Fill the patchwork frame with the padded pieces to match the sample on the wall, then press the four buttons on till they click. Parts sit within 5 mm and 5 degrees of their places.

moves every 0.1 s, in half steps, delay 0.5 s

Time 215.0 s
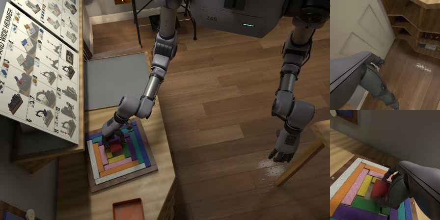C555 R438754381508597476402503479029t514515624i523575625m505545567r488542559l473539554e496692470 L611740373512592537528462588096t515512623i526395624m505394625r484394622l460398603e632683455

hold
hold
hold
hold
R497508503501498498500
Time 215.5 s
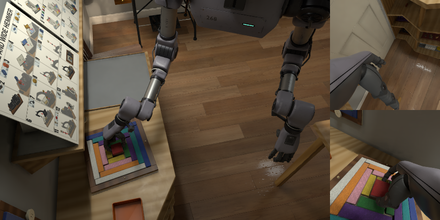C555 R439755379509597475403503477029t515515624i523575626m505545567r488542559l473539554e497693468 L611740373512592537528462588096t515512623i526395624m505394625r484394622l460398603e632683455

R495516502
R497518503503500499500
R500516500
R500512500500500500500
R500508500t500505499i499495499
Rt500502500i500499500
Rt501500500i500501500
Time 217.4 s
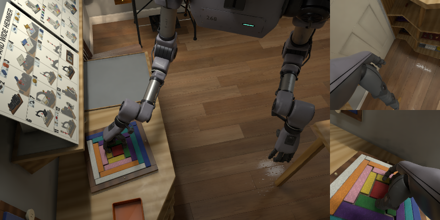C555 R438759380510597476403504476038t515509624i524581625m505544569r489541561l473538556e496693467 L611740373512592537528462588096t515512623i526395624m505394625r484394622l460398603e632683455

Ri500497500
hold
R497498501500502500500i500498500
R485488512500508500500t500503500i500495500
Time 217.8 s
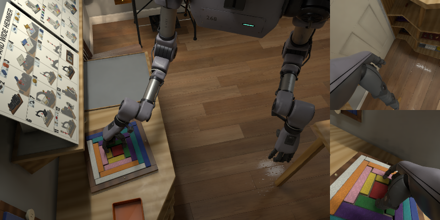C555 R438757380510597476403504476039t515511624i524586626m505543574r489540565l473538559e496693467 L611740373512592537528461588096t515512623i526395624m505394625r484394622l460398603e633683455

R472478526500514500500
R454480541500524500500t500503500
R439488552500532500500i500497500
R430494558500534500500t500505499i500494499m500500498r500500497l500500498
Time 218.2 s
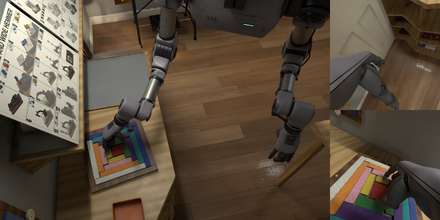C555 R438756380510597476403504476037t515511624i524583626m505544574r489540566l473538559e496693468 L611740373512592537528462588096t515512623i526395624m505394625r484394622l460398603e633683455

R430498560500536500500t499501500i500501500m500500501r500500501l500500501
R432500559502536501500i500502500m500500501r500500501l500500501
R434502559502536501500l500500501
R432500559502536501500
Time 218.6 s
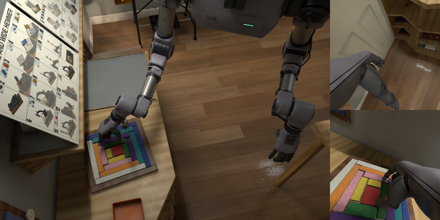C555 R432753385507597475401504487032t516514624i523578626m505544574r489540566l473538559e492692471 L611740373512592537528462588096t515512623i526395624m505394625r484394622l460398603e633683455

R433500557500534500500
R431500556499534502500
R430500560502536501500
R430498558502536501500
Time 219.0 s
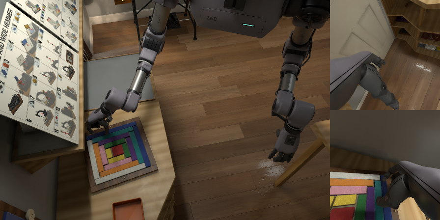C555 R414752399500597474402504518030t515515624i523577626m505543574r489540566l473538560e478688478 L611740373512592537528462588096t515512623i526395624m505394625r484394622l460398603e633683455

R430498558502536501500
R432500559502536501500
R433500557500534500500
R431500556500534500500
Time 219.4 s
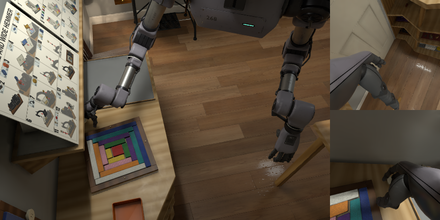C555 R401753411494596474408504540030t515515624i523577626m505544574r489540566l473538560e471685480 L611740373512592537529462588096t515512623i526395624m505394625r484394622l460398603e633683455

R434500555502534501500
R439506550502532501500
R448510545502528501500
R463514531502520501500
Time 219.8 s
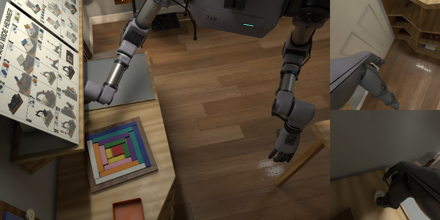C555 R385752424487597478423504563030t515515624i523577626m505544574r489540566l473538560e461680479 L611740373512592537529462588096t515512623i526395624m505394625r484394622l460398603e633683455

R475516521499514502500
R488514510
R496510505502502501500
hold
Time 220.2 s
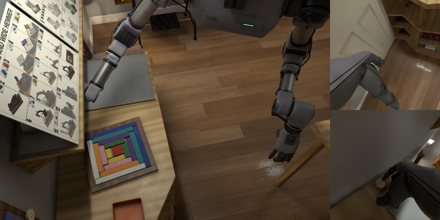C555 R370753436482597482441504581030t515515624i523577626m505544574r489540566l473538560e453676474 L611740373512592537529462588096t515512623i526395624m505394625r484394622l460398603e633683455

hold
hold
R500522500
R503542499
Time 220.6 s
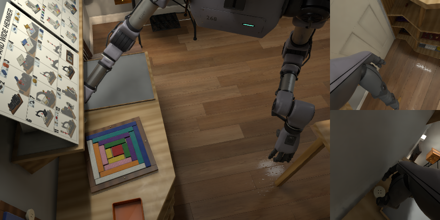C555 R364756441480596484451504587030t515515624i523577626m505544574r489540566l473538560e451676467 L611740373512592537528462588096t515512623i526395624m505394625r484394622l460398603e633683455

R505538498
R503522499
hold
R500504500
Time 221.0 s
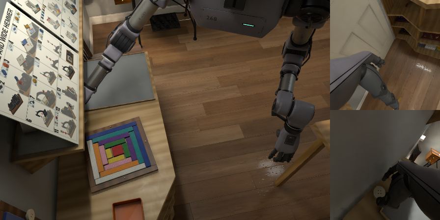C555 R364757441479597485451504587030t515515624i523577626m505544574r489540566l473538560e451676466 L611740373512592537528462588096t515512623i526395624m505394625r484394622l460398603e632683455

hold
Rt500503500i500498500
Rt500506500i499495500
hold
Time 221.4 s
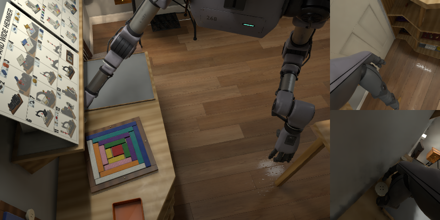C555 R365764441480597485451504587030t515515624i523577626m505544574r489540566l473538560e452677458 L611740373512592537528462588096t515512623i526395624m505394625r484394622l460398603e632683455

Rt500505500i499495500
Rt500504500i499495500
Rt500501500i500499500
Rt501504499i500496499m500500499r500500499
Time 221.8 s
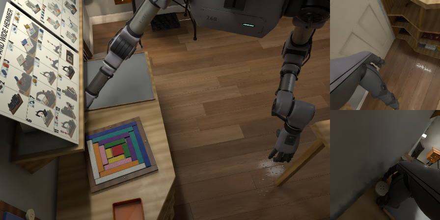C555 R365764441479597484451504587030t515515624i523577626m505544574r489540566l473538560e452677457 L611740373512592537528462588096t515512623i526395624m505394625r484394622l460398603e632683455

Rt501508498i499493498m500500497r500500497l500500497
R500496500
R501476498t501508499i500492499m500500497r500500497
R503454492498498499500m500500497r500500497l500500498
R518446468498486499500m500500497l500500498
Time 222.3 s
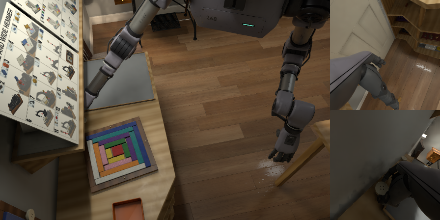C555 R365764441479597485451503587022t515521625i523572626m505544574r489540566l473538560e452677457 L611740373512592537528462588096t515512623i526395624m505394625r484394622l460398603e633683455

R532450441500474500500m500500497r500500497l500500498
R543470422500468500500m500500497l500500498
R545490416500466500500m500500497r500501497l500501498
R546500414500464500500
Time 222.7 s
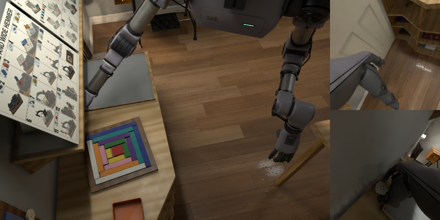C555 R365761441479597484451503587020t515522624i523571626m505544571r489540563l473538557e452677460 L611740373512592537528462588096t515512623i526395624m505394625r484394622l460398603e633683455

R546500412498464499500m500501498r500501498l500501498
R546500412498464499500
R544500414500464500500
R545502416500464500500m500500499r500501499l500501499
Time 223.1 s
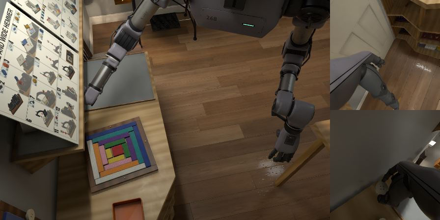C555 R372752428482597481435503576020t515522624i523571626m505544567r489540559l473538554e454678470 L611740373512592537528461588096t515512623i526395624m505394625r484394622l460398603e633683455

R546500414498464499500
R545500416498466499500
R544500414500464500500
R542502417500466500500
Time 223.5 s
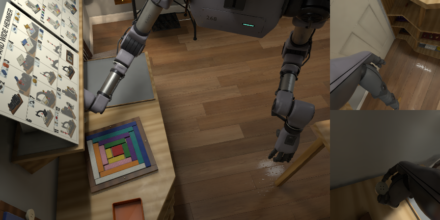C555 R382752408489597477417504556021t515522624i523571626m505545564r488542557l473539552e461682466 L611740373512592537528461588096t515512623i526395624m505394625r484394622l460398603e632683455

R540500425500470500500
R533500437498474499500
R526502450498478499500
R516506467500486500500
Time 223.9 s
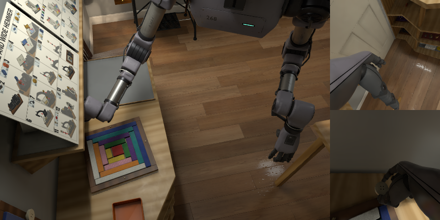C555 R393752389495597475405504531021t515522624i523571626m505545564r488542556l472540551e467686459 L611740373512592537528461588096t515512623i526395624m505394625r484394622l460398603e632683455

R508506484500494500500
R505504493
R503504499
R500502500
